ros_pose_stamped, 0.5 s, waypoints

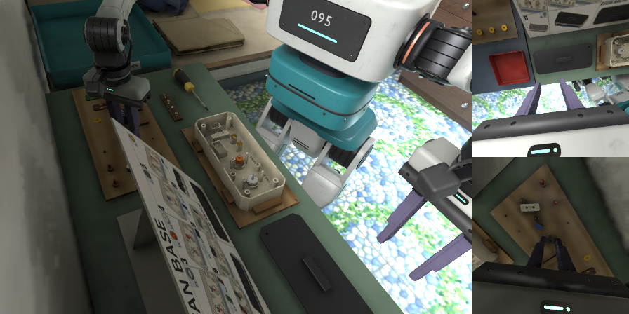R 501 -247 27, 0 0 -100, 45 -89 0, 27. L 438 360 189, 0 0 -100, -33 -94 0, 50. Base. Camera 765 289 583, -54 -40 -74, -67 74 9
right_pose: {position: {x: 0.5011, y: -0.2471, z: 0.0272}, orientation: {x: 0.973, y: 0.230, z: 0.000, w: 0.000}}
right_gripper: {position: 0.0269}
left_pose: {position: {x: 0.4379, y: 0.3599, z: 0.1893}, orientation: {x: -0.986, y: 0.167, z: -0.001, w: 0.001}}
left_gripper: {position: 0.0499}
base: {forward: 0.0000, left: 0.0000, turn_left: 0.000}

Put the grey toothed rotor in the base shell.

right_pose: {position: {x: 0.5012, y: -0.2476, z: 0.0145}, orientation: {x: 0.973, y: 0.229, z: 0.000, w: 0.000}}
left_pose: {position: {x: 0.4380, y: 0.3599, z: 0.1897}, orientation: {x: -0.986, y: 0.167, z: -0.001, w: 0.001}}
